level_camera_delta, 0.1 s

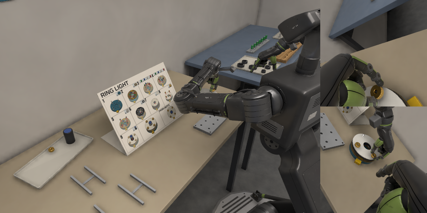R 534 574 1183, -1 100 -1, -98 -1 20, 72, tips 15 -12 123, 15 105 124, 7 44 75, -10 40 67, -21 39 59. L 294 706 1244, 0 100 0, -22 0 -97, 2, tips 2 -34 125, 28 -58 125, 7 -45 72, -10 -41 65, -22 -40 58. Base. Camera 1614, -1 55 83, 100 2 0

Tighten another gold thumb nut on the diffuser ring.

R500500500500500500501t501500500i500500501m500500500r500500500l500500500 L499501501500500500502t495501499i504497500m500500500r500500500l500500500 B500500500
